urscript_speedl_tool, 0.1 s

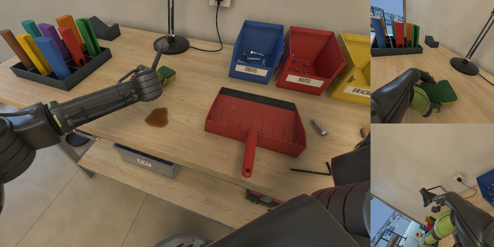R 32 -21 339, -95 4 30, 30 3 95, 96, tips 15 -12 123, 21 106 124, 4 106 125, -13 107 122, -28 104 102. L -93 374 532, 40 66 63, 82 5 -57, 45, tips 16 -15 125, 24 -75 126, 6 -76 126, -10 -41 65, -22 -40 58. Camera 395, 0 76 65, 100 0 0

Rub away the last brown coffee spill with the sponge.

speedl(in_tool([0.000, 0.001, -0.004, 0.00, 0.00, 0.00]), a=5) # right
rq_move(0) # right
set_thumb([0.000, 0.000, 0.000]) # right
set_index([0.000, 0.000, 0.000]) # right
set_middle([0.000, 0.000, 0.000]) # right
set_ring([0.000, 0.000, 0.000]) # right
set_little([0.000, 0.000, 0.000]) # right
speedl(in_tool([-0.005, 0.070, -0.015, 0.00, 0.00, 0.00]), a=5) # left
rq_move(174) # left
set_thumb([0.000, 0.000, 0.000]) # left
set_index([0.000, 0.000, 0.000]) # left
set_middle([0.000, 0.000, 0.000]) # left
set_ring([0.000, 0.000, 0.000]) # left
set_little([0.000, 0.000, 0.000]) # left
